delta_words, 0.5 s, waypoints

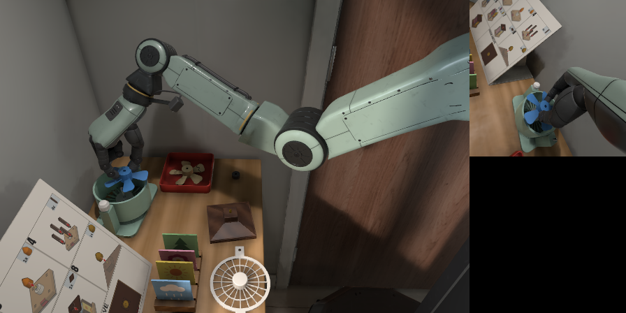R -256 534 579, -2 100 -2, -82 -3 -57, 12, tips 20 33 149, 21 76 150, 8 53 81, -13 50 71. Base. Camera 1426, 0 65 76, 100 0 0

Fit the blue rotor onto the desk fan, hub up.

R left 18 down 18 away 5 ccw 7 close 12t501505499i501494499m500500500r500500500 B500500500
